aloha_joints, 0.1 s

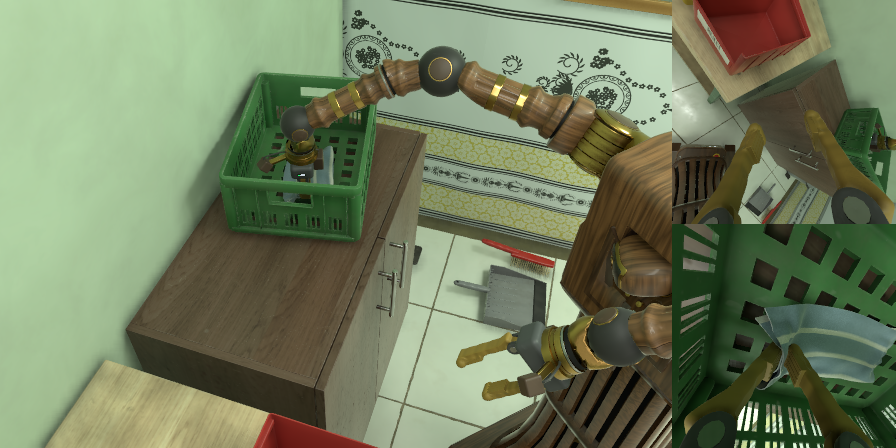R joints 118 51 18 54 -50 -67 9, 477 -617 63, -8 -10 -99, -42 -90 12, 2. L joints 152 11 33 123 46 11 3, 472 19 230, 55 -45 -70, 35 -64 68, 50. Torso joints 394. Camera 860 368 1048, -29 -63 -72, -90 43 -1
[2.648, 0.192, 0.585, 2.149, 0.807, 0.189, 0.047, 0.50, 2.052, 0.896, 0.314, 0.944, -0.874, -1.163, 0.155, 0.02, 0.394]

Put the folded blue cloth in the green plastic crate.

[2.648, 0.191, 0.584, 2.149, 0.807, 0.189, 0.047, 0.50, 2.021, 0.898, 0.321, 0.938, -0.861, -1.140, 0.153, 0.00, 0.394]
